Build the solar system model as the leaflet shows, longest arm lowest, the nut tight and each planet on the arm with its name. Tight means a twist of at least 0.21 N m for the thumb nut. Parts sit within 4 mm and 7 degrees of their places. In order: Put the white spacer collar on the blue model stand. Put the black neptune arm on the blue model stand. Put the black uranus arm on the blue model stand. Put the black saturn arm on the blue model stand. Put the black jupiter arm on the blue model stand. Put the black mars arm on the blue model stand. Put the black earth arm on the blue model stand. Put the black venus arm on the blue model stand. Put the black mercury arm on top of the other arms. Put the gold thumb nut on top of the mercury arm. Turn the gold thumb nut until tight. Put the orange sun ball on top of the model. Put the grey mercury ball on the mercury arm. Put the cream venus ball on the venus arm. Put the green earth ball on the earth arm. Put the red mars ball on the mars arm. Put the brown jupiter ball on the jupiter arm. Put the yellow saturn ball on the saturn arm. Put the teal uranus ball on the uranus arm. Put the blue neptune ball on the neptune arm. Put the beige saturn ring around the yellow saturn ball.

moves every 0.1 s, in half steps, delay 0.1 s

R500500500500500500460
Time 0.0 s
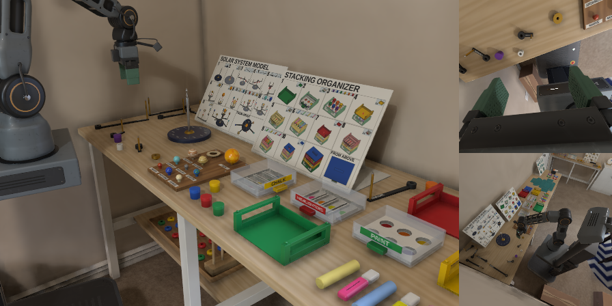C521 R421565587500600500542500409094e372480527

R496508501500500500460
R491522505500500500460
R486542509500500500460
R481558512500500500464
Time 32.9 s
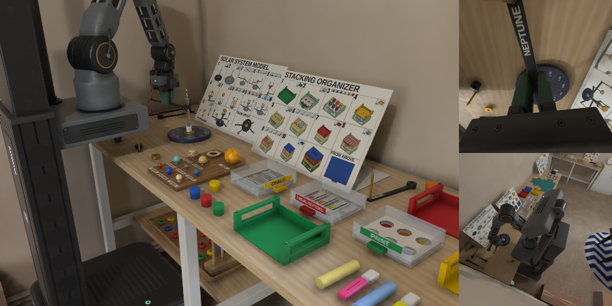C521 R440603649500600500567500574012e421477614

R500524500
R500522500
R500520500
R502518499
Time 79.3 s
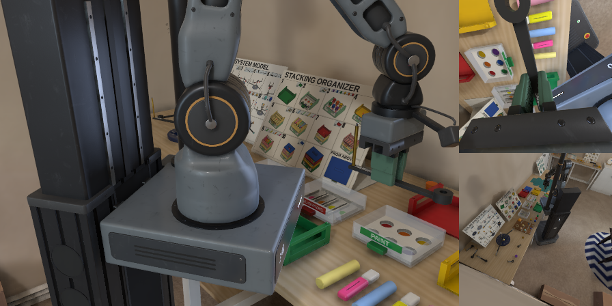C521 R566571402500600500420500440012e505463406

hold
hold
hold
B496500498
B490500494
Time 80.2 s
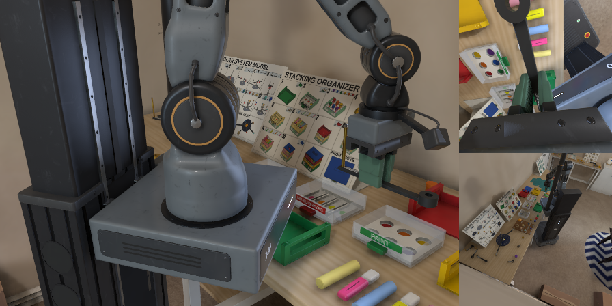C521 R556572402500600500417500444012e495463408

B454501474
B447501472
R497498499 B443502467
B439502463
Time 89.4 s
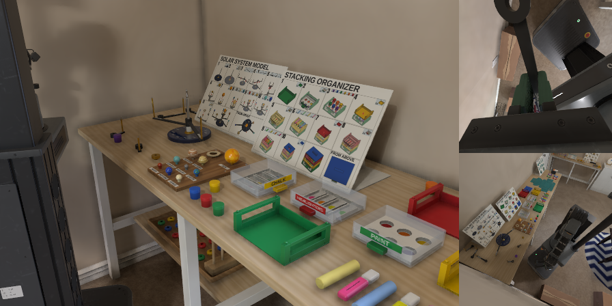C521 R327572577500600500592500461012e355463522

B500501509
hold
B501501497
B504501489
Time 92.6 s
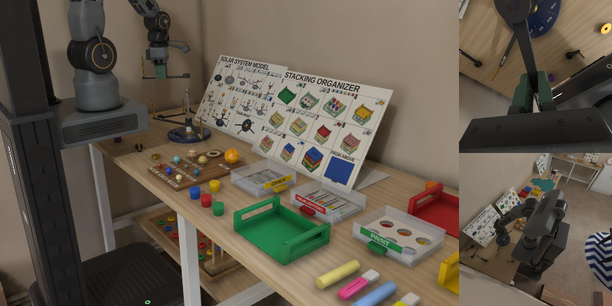C521 R442572629500600500502500400012e403463581

hold
hold
hold
R497504499 B500500500
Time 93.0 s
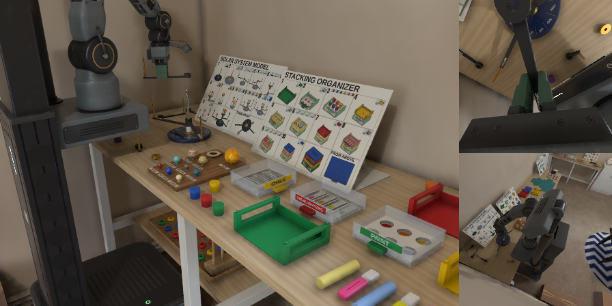C521 R442571629500600500501500400012e403463581

R495508497500498500500
R493514498
R495516497
R495520497
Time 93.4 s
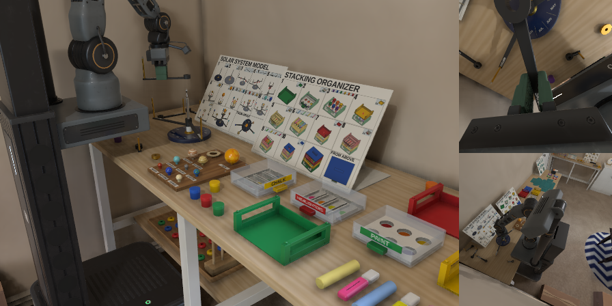C521 R441573628500600500502500400012e403463582

R497522499
R498524501
R500522500
R500520500
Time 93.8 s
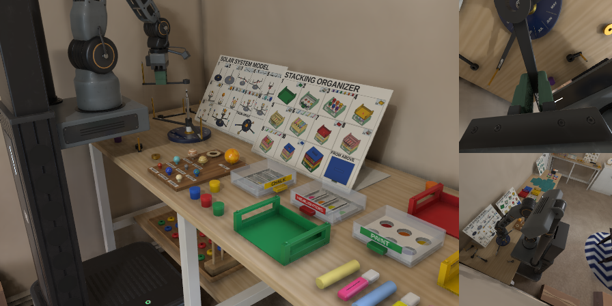C521 R440578628500600500502500400012e406464585

R499518498
R500514500
R500508500
R500506500
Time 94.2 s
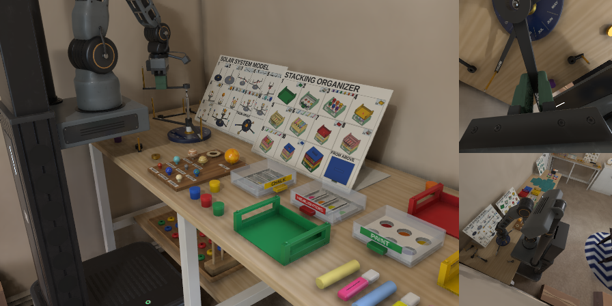C521 R440582628500600500502500400012e408465588

hold
hold
hold
R501500502
R501502502
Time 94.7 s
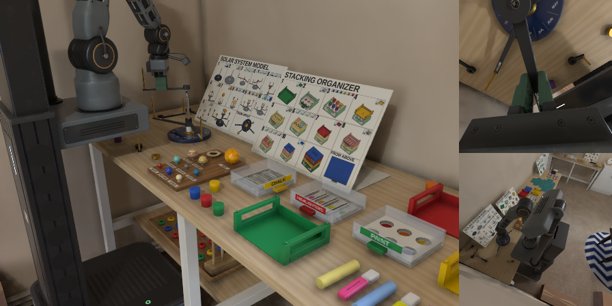C521 R440582628500600500502500400012e408465588

R501506502
R500510500
R500514500
R500518500
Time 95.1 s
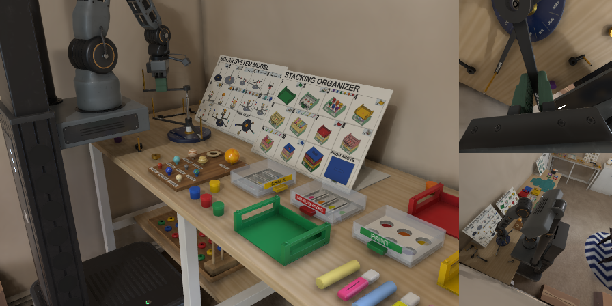C521 R440584628500600500502500400012e410465590

R501518502
R500518500
R500516500
R500512500
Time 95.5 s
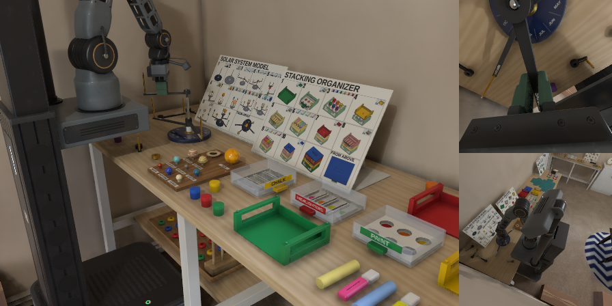C521 R440588628500600500502500400012e412466593

R500508500
R500504500
hold
hold
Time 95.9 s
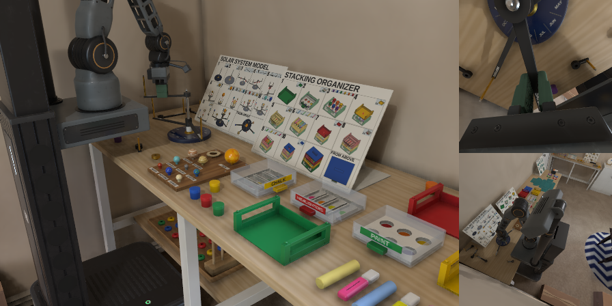C521 R440589628500600500502500400012e413467594

hold
R497502499
hold
R498504501
R500506500
R502508499
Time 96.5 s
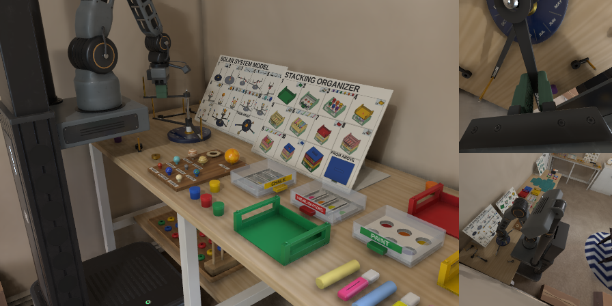C521 R440590628500600500502500400012e413467595

R502508499
R499510498
R500512500
R500516500
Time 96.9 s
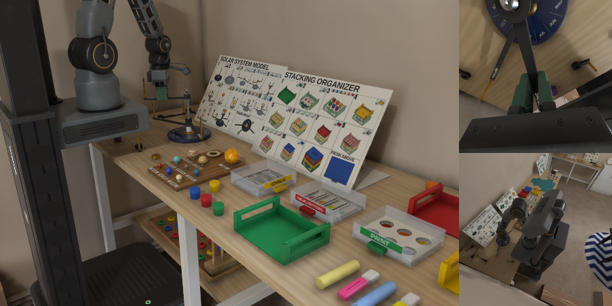C521 R440592628500600500502500400012e415468597

R500518500
R500520500
R499522498
R500522500
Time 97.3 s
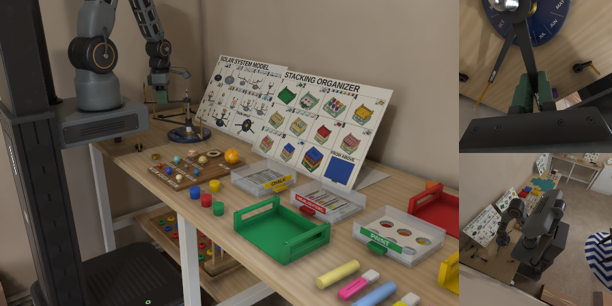C521 R440596628500600500502500400012e418470600

R500520500
R500516500
R500514500
R500510500
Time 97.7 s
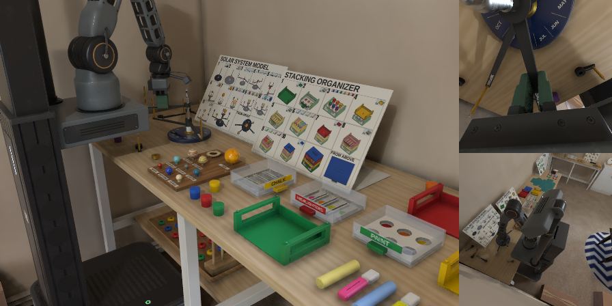C521 R440600628500600500502500400012e420472603

R500506500
hold
hold
hold
R500504500
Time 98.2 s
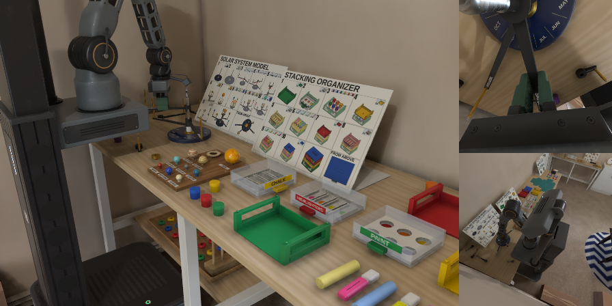C521 R440601628500600500502500400012e421472604

R501508502
R500514500
R500518500
R499520498
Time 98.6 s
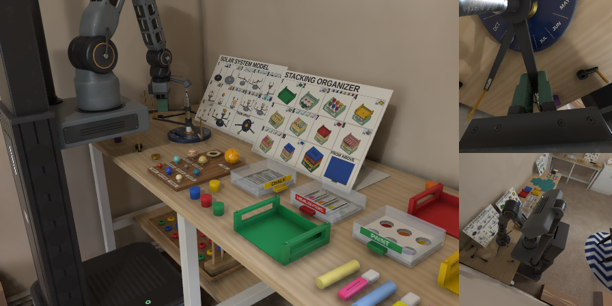C521 R440604628500600500502500400012e423474607

R500522500
R499522498
R498522501
R500518500
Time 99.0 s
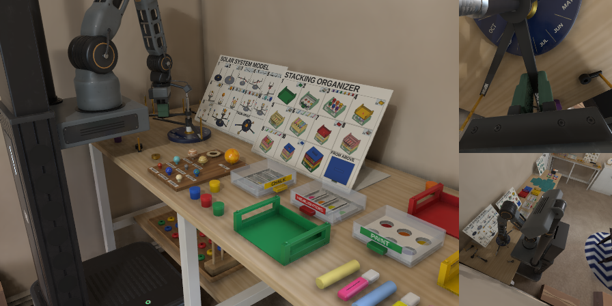C521 R440609628500600500502500400012e426477610

R500516500
R500512500
R500508500
hold
